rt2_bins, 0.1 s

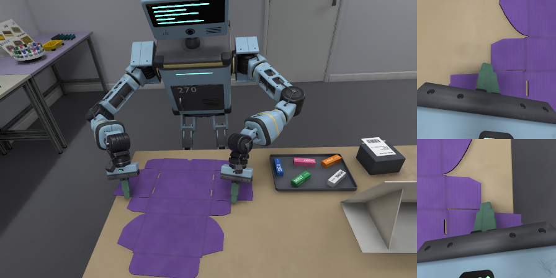R 645 -249 15, 47 8 -88, 15 -99 -1, 0. L 670 164 16, 51 -13 -85, -26 -96 -2, 0. Base. Camera 1321 145 782, -80 -7 -60, -4 100 -6

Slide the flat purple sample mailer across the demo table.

0 116 120 128 128 133 126 255 115 120 128 130 133 124 254 128 128 128
